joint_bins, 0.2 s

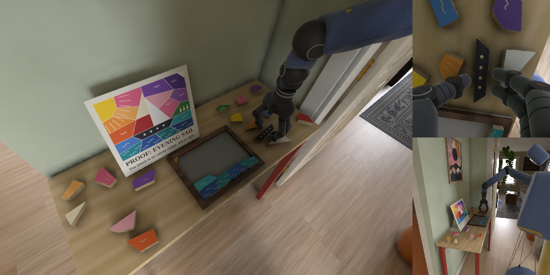R joints 112 32 -128 111 -60 8 -44, 712 -173 43, 0 0 -100, -87 -50 0, 33, tips 0 -28 176, 15 27 178, -15 27 178. Torso joints 680. Base. Camera 308 216 629, 57 -21 -80, -26 -96 7

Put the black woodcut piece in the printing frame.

125 130 128 128 131 123 127 56 128 128 128 128 128 128 128 128 128 128 128 128 128
